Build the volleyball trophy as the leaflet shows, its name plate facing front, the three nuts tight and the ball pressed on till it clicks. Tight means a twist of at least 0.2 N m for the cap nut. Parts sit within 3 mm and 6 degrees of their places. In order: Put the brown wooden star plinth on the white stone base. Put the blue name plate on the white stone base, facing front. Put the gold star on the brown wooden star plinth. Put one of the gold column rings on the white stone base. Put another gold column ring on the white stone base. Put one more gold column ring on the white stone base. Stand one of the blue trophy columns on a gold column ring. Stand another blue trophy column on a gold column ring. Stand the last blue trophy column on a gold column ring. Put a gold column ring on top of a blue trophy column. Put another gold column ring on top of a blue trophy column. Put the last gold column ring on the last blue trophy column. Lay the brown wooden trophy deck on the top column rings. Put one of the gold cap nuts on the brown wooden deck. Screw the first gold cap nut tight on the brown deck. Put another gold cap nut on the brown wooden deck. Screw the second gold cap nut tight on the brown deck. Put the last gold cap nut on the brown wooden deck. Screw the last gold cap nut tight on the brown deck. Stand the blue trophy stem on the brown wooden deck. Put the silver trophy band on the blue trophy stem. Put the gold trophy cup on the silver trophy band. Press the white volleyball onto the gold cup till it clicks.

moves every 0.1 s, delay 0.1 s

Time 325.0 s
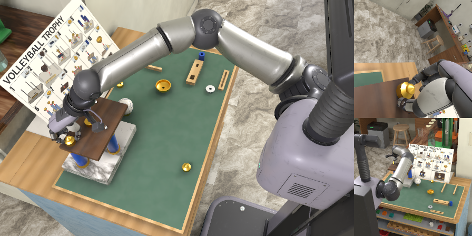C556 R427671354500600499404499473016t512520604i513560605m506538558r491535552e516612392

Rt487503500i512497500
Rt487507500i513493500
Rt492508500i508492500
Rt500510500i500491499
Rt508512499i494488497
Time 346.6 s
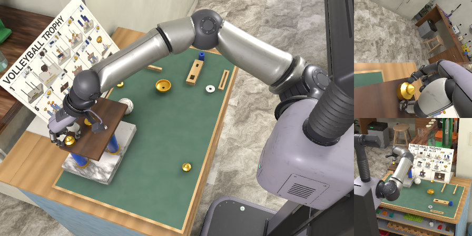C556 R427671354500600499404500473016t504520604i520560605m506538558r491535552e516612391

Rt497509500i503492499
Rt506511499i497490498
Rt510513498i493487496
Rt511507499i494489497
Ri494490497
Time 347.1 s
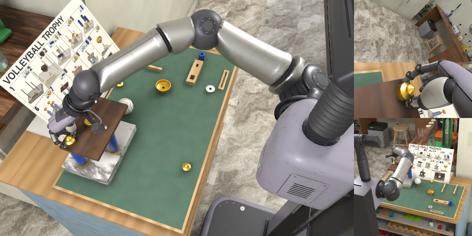C556 R427671354500600499404500473002t500530604i525552605m506538558r491535552e516612391

Rt510506499
Rt511507498i494490496
Ri493490496
Rt512507498
Rt512508497i494490496
Rt511507497i496491496
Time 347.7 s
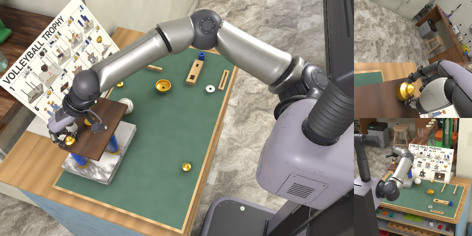C556 R427671354500600499404499473003t504530603i518553605m506538558r491535552e516612392

Rt511507497
Rt508494501i497503500
Rt505490502i498507501
Rt504489502i499508501
Rt499494501i503504500
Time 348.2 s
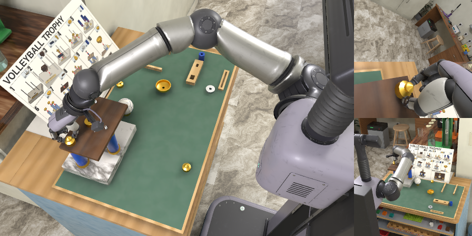C556 R427671355500600499404500473010t510525603i513557605m506538558r491535552e516612392

R500500499t492499500i509500500
Rt487504500i513496500
Rt487507500i512493500
Rt494508500i506492500
Rt503511499i499490498
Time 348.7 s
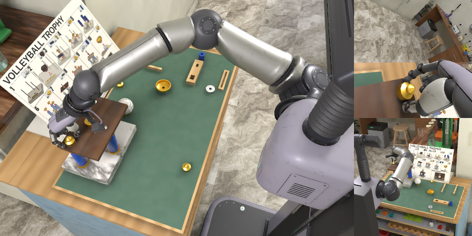C556 R427671354500600499404500473013t499522605i525557605m506538558r491535552e516612391

Rt509513499i493488497
Rt510512498i493487496
Rt510507499i494490497
Rt510507499i494490497
Rt510507498i493490496
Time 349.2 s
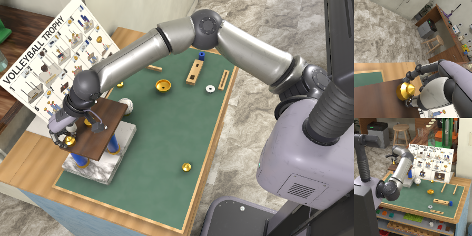C556 R427671354500600499404499473003t501530604i525553605m506538558r491535552e516612391

Rt511507498
Rt511506497i495491496
Ri495491496
Rt512507497i495491496
Ri496492497
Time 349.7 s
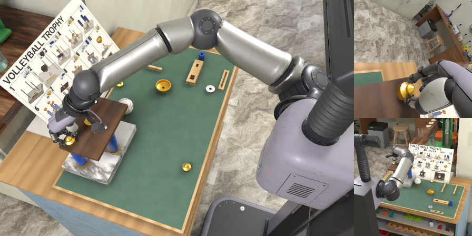C556 R427671354500600499404499473002t505530603i517552604m506538558r491535552e516612392

Rt511507498
Rt507502500i498495499
Rt507494501i499504500
Rt504489502i499509501
hold
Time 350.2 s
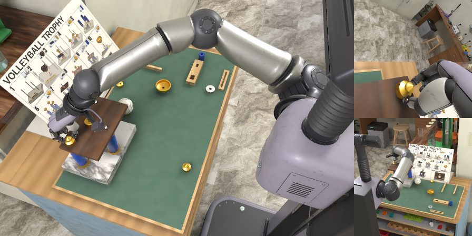C556 R427671355500600499404500473010t510524603i513557605m506538558r491535552e516612392

hold
hold
hold
hold
Ri500499500m500499503r500500501
Rt501499500m499499505r500499503
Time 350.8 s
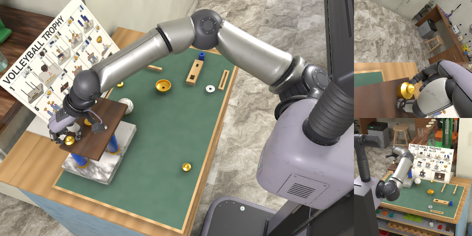C556 R427671354500600499404500473018t512519604i512561605m506538558r491535553e516612391

hold
Rt501497500i501501500m500500502
Ri500502500
Ri500501500
R501500499
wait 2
R501500499
R501501499
hold
R501502499
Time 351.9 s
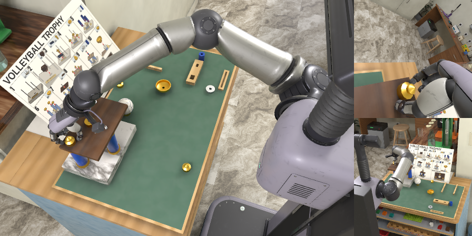C556 R427671354500600499404499473021t513516604i513562605m506537562r491534555e516612392

hold
R501503499
hold
R500503499
R500504499
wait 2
R500503499
R499502499
hold
R499501499
R500500499
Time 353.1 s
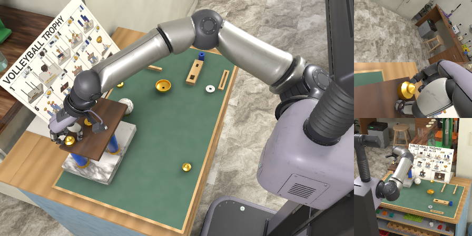C556 R427671354500600499404499473021t513516604i513562605m506537562r491534555e516612391

R500499499
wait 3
Rt500504500i500496500
Rt500505500
Rt500505500i500495500
Rt500504500i500495500
Rt500504500i500495500
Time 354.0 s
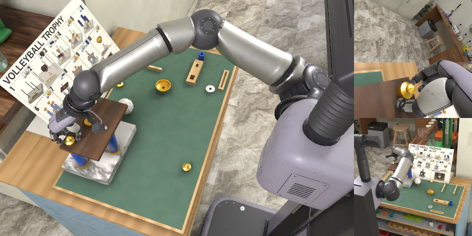C556 R427671354500600499404500473015t513520604i513559605m506537562r491534555e516612391

Rt500504500i500495500
Rt499504500i500495500
R501499498t500504500i501495500
Rt500505500i500500499
Rt500503500i500501500
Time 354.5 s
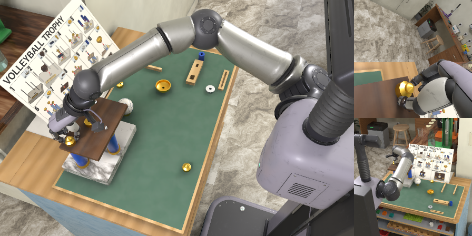C556 R427671355500600499404499473008t512524605i513553606m506537562r491534555e516612391

R501499499t501505498i501493498
Rt502509497i502487497m500500497r500500498
Rt502512496i503484495
Ri502486496r500500497
Rm500500497
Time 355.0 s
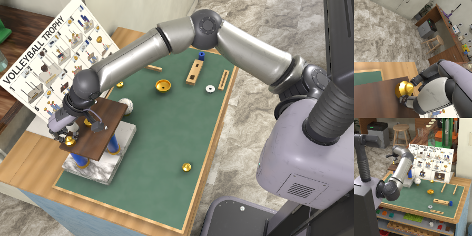C556 R427671355500600499404499473004t512528604i514550605m506537560r491534554e516612392

Rr500500498
R501499498m500500497r500500498
Rm500500497r500500498
Rr500500498
R501499498t502511497i502487495m500500498r500501498
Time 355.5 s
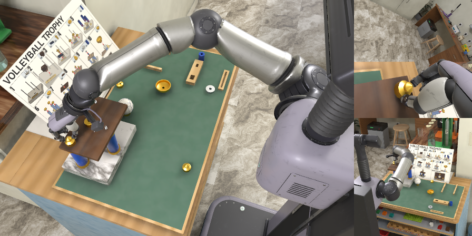C556 R426671355500600499404499473002t511529604i513550605m506537556r491534550e516612392

R501499498t503511497m500500498r500501498
R501498499
R501498498
Rm500500499r500501499
R501498498
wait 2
R501499498500504500500
R501499499500510500500
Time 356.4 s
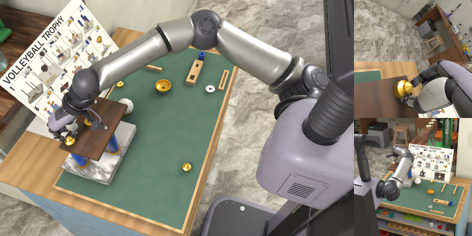C556 R426671355500600499404500474002t511529604i513549605m506537553r491536548e516612391

R501499499501515500500
R501498498501518500500
R501498497500519500500
R500498498500520500500
R499498498500520500500
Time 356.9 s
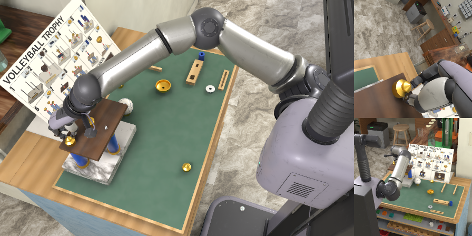C556 R426671356500600500400500499000t510533603i514545604m506537553r491536548e516606385

R500498497500520500500
R500498498500519501500t504507498r500501499
R501498499500519501500i501493498
R501498499500519500500
R501498498500520500500t504505498
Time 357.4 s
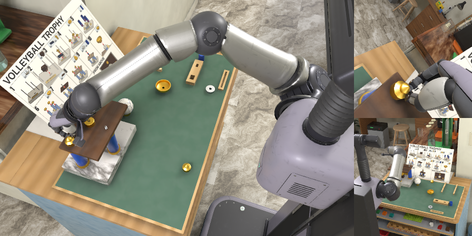C556 R426671357500600500404500527000t510537602i514542603m506537553r491537547e516603377

R501498497500520500500t504504499i501494498
R502498498501520501500
R502498499501519500500i501493497
R502498499500516500500t504503499
R502498499500510500500
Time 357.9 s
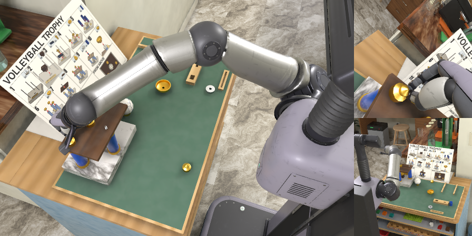C556 R426671357500600500415500553000t510539601i514541603m506537553r491537547e515604369

hold
R501498498t503495504i499506502m499499509r500497509
hold
Rt503497503
R501499499t504483502i499510501
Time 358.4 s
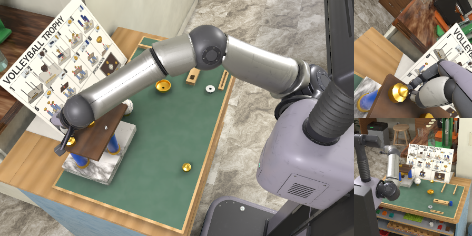C556 R427671357500600500417500556000t509539603i514546605m505536561r491534554e514604368

Rt505480501i499508500
Rt505478501
Rt506482501
hold
R500499498t505497500
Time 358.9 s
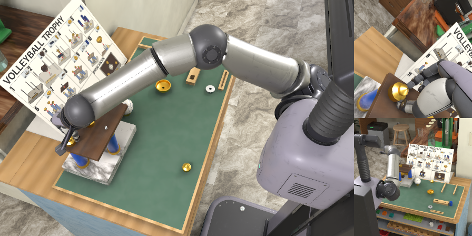C556 R427671357500600500417500556017t513515604i513554605m505536562r491534555e514604368

Rt503502500
Rt501504500
Rt501506501
Rt500508500
Rt500509500
Rt500510499
Rt500511499
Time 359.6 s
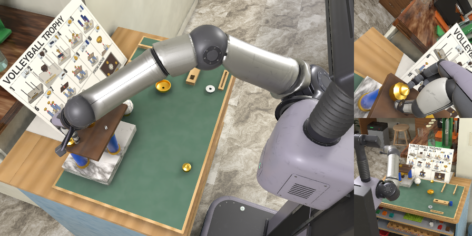C556 R427671357500600500417500556015t514518605i513554605m505536562r491534555e515604368

Rt500512499
Rt500512498
Rt501513498
Rt501513498
Rt502513497
R499500501500495500500t502512497
R500500500500485500500
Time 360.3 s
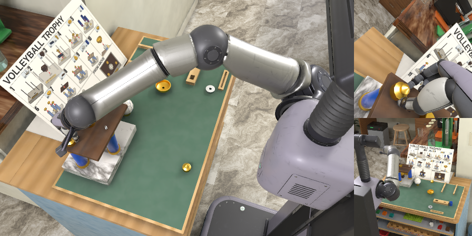C556 R427671357500600500417500556007t511525605i513554605m505536562r491534555e515604368

R501499499500477500500
R502499498500472500500t504504499
R502499498500471500500t503501500
R502499498500471500500t503499500
R503499498500471500500t502497501
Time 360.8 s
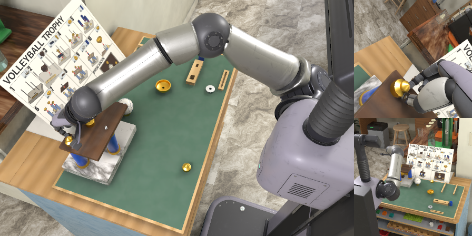C556 R427671357500600500403500524002t513531603i513554605m505536562r491534555e517602378

R503499498500471500500t501496501
R503499499500471500500t500496501
R502500499499471500500t499496501
R502500499499471500500
R502499498500471500500t499498500
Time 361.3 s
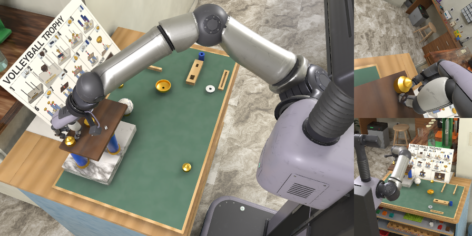C556 R428671357500600500402500480008t514526604i512556606m505536562r491534555e517609391

R501499498501509500500
Rt499499500
hold
hold
hold
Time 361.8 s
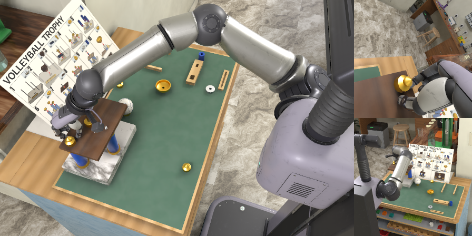C556 R428671357500600501401500483009t513524604i512556606m505536562r491534555e517606389

R501499499500508500500
R501499498500516500500i500498500
R501499497500522500500i500499500e500487477
R500499498500524500500
R500499500500524500500
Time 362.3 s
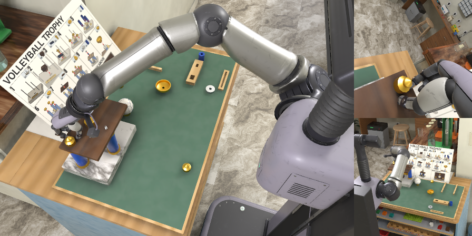C556 R428671356501600500400501502009t513524605i513554605m505536562r491534555e517603382

R501499499501523501500
R501499499501516501500
hold
hold
hold
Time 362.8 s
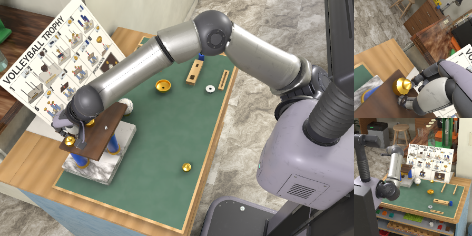C556 R428671356500600500404500526009t513524605i513554605m505536562r491534555e517600375

hold
R500499499500500500500t500504500i500496500
Rt500505500i501495500
Rt500505500i501495500
Rt501503499i501497499
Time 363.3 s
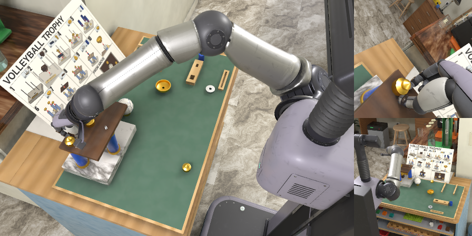C556 R428671357500600500404500527005t512526605i513552606m505536562r491534555e517601375

R501499499t501506498i501493498m500500499r500500498
Rt501508497i501491497m500500497
Rr500500497
Rt502509498i502490497m500500497
Rt502509498i502491497m500500497r500500498
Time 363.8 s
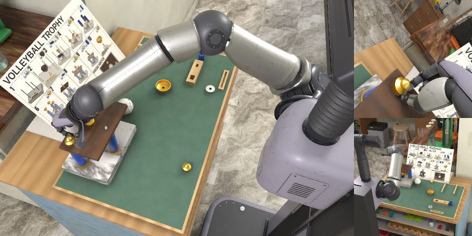C556 R428671357500600500404500527000t512531603i514548605m505536559r491534553e517601375

Rt502508497i502491496r500500498
R501498498t502508497i501491496m501500497r500500498
Rr500500498
Ri501492497m500500498r500501498
Rm500500498r500501498
R501498498r500501498
Rm500501498r500501498
hold
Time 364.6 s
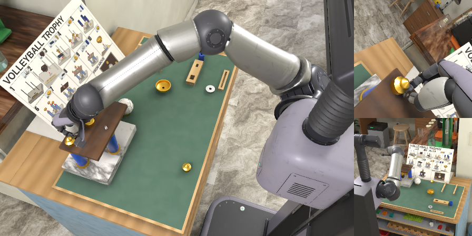C556 R428671357500600500404500527000t511536602i514545604m506537553r491535548e517600375

R501498498r500501499
Rt501497503i499502502m500499510r500498508
R501498499t501498502i500500502
Rt501500502i499504501
Rt501500500i500498499
Rt502505498i501494497m500500499r500501500
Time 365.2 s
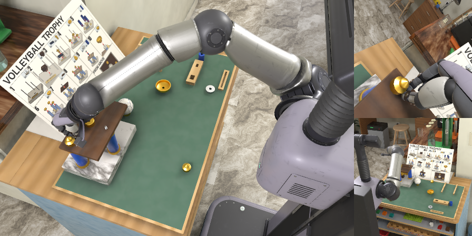C556 R428671357500600500404500527000t511534605i513547606m505536562r491533555e517600375

Rm500500497r500500498
hold
Ri501495499m500500497r500500498
Rm500500497r500500498
R500499498500501500500t501500501i500500501m500500503r500500502
R500499499500504500500t501499501i500499500
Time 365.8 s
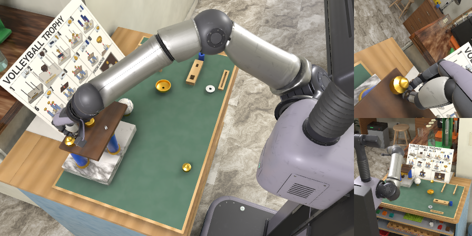C556 R428671358500600500404500527000t512535604i514545605m506536559r491534553e517600375

R501499499500508500500t501504499i500495498m500500503r500500502
R501499499500510500500t502509496i502490496m500500498r500501498
R501499499500508500500t502512495i502489495r500500497
R501499499t502512495i502488495m500500497
Rm500500497r500500498
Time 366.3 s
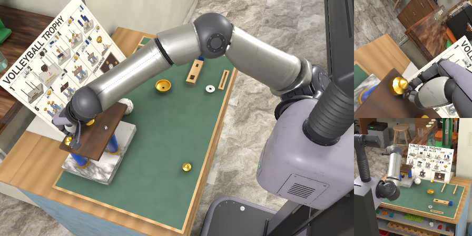C556 R428671358500600500407500537000t511536603i514543605m506536559r491534552e517600372

Rt503511496i502489496r500500498
Rm500500497r500500498
Rt503510496r500500498e501498492
Rt502505498i501494497m499500500r500501500
Rt502495500i500504499m500500504r500500503
Rt502489501i499510500m500500505r500499505
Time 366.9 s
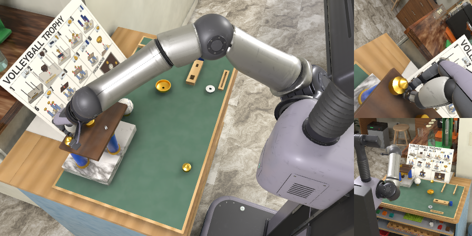C556 R428671358500600500407500537000t511536603i514544605m505536556r491534550e517600370

Rt501489501i498510501m500500502r500500505
Rt501491501i499508501m500500502r500500503
Rm500500502
Rt500499500
hold
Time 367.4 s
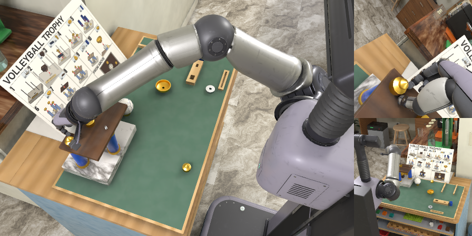C556 R428671358500600500407500537009t513524604i513554605m505536562r491534555e517600370

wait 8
R500496499t500494500i499506500
R500493499
R500493499i500505500
R501495499501500501500i500502500
hold
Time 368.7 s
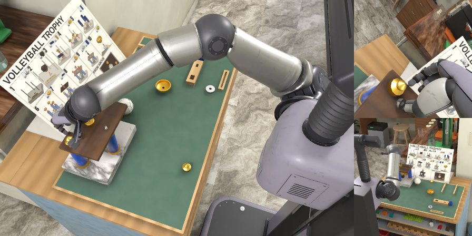C556 R428669357500600500407500537017t512519604i513560605m505536562r491534555e518599370

hold
R501499500500500500500
hold
Rt500497501i500505501m500500504
Rt500488501i500514501m499503518
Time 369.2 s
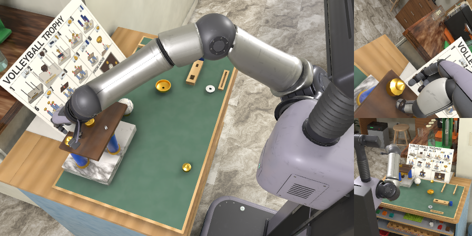C556 R428669358500600501407499537018t512518605i513561606m505536563r491534555e518599370

Rt500479501i503519501m498522536
Rt500476498i506522498m497546537
Rt500482497m500544524
Ri505509498m502534508
Rm502516500
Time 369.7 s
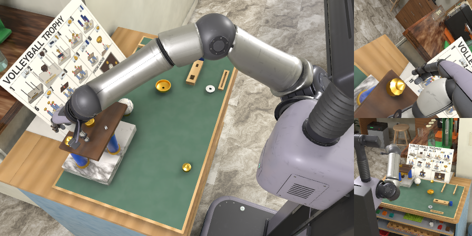C556 R428669358500600501407499537081t512491603i519588605m504582606r491534555e518599370

hold
hold
hold
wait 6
R500500498500496500500t500510501i500495501m500494500
R500500497500492500500t500517501i500488501m500487500
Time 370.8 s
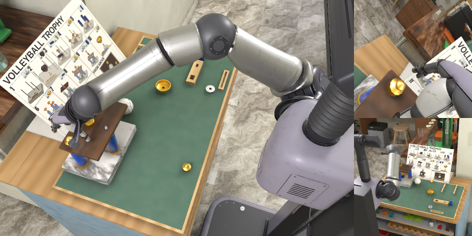C556 R428669357500600501407499536081t512492603i520588605m505588605r491534555e518599370

R500500496500487500500t500516501i500487500m500487500
R500499496500483500500t500514501i500489500m500487501
R499500495500481500500t500506500i500489500m501488500
R498500495500480500500t500505500i500494500m501493500
R498501495500480500500t500504500i500495500m500495500
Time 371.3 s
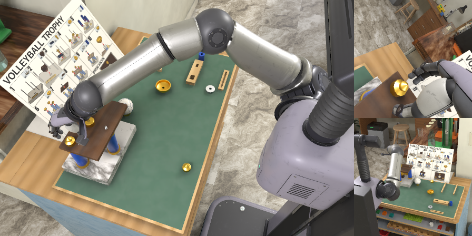C556 R428670356500600501401500513046t512510604i520569605m506569605r491534555e518600376

R499500495500480500500t500502500i500499500m500499500
R499501495500480500500t501506500i500497500m500497500r500500499
R499501494500480500500t500501500i500499500m500499500r501500500
R500502495500480500500t501506499i500496499m500496499r500500499
R500502497499481500500t500498500i500499500m500499500r500500501
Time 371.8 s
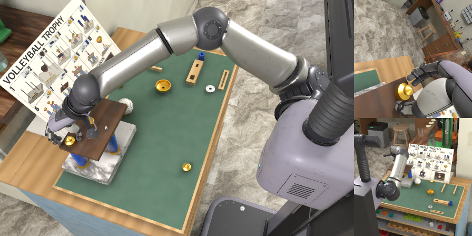C556 R427670354500600501402500482038t513515604i520566605m505566605r492534555e516606385

R500502499499484500500
R500502501500487500500
Rm500501500
hold
R501499499
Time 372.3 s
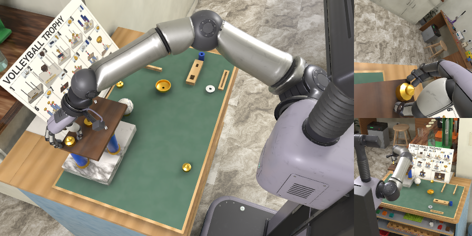C556 R427671354500600501406500465040t513513604i520566605m505566605r492534556e516611389

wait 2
R502499498t500505500i500495500m500495500
R502499497
Rt500505500i500495500m500495500
Rt500504500i500495500m500495500
R501499499t500504500i500495500m500495500
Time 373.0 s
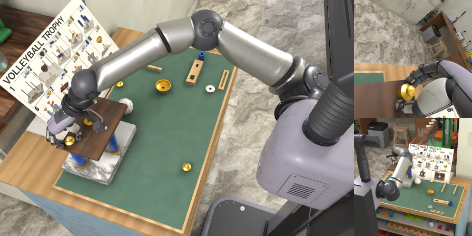C556 R427671353500600501406500466031t513517605i520561605m505561605r492534556e516610389

Rt500504500i500495500m500495500
Rt500504500i500495500m500495500
Rt500499500i500495500m500495500
Rt500499500m500499500
R501499499t501514496i499494498m500495497r500500499
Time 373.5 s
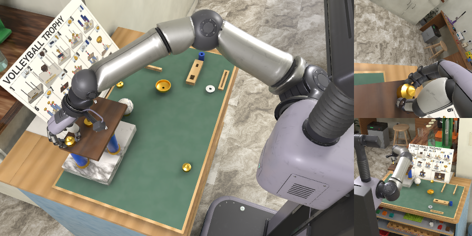C556 R427671353500600500406500466022t513519605i520553606m505554605r492534556e516610389

Rt503529490i498489496m499489495r500500497
Rt504537483i497484493m499484492
hold
Ri497482493m499483492r500500498
Rr500500498
Rr500500498
hold
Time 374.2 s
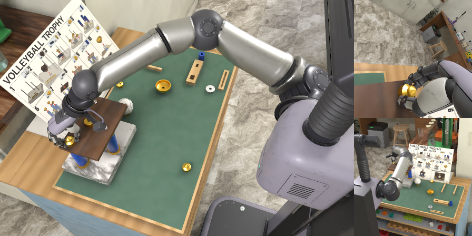C556 R427671353500600500406500465017t513523604i519553605m503553605r492534551e516610389

Rr500500498
hold
R500498500500500500500
Rt503534484r500501498
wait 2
R500499500500502500500
R500499500500504500500t503534484r500501499
R500499500500505500500
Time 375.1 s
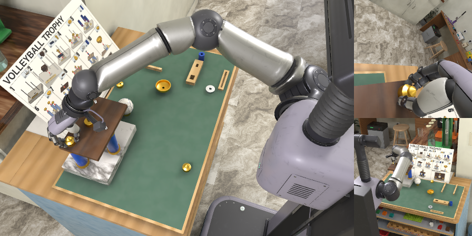C556 R427671353500600500406500466017t513523604i519553605m503553605r492535548e516610389

R500499500500506500500e501496498
R500498501500506500500
R500498501500507500500
R500498501500506500500
R500498501501506500500
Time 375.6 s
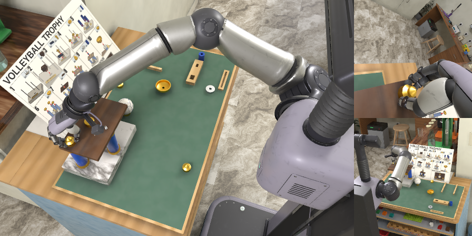C556 R427671353500600500403500475017t511523604i519552605m503554605r492536547e516608388

R500498501501506500500
R500498501500507500500
R500498501500507500500
R500498501500506500500
R500498502501506500500
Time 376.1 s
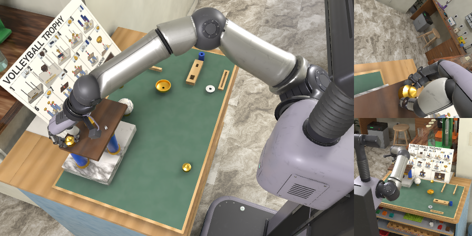C556 R427671353500600500401500483017t509523604i519551605m503554605r492536547e516606385

R500498502501506500500
R500498502500507500500
R500498502500507500500t508534484i498484493r500501500
R500498502500507500500
R500498502500506500500
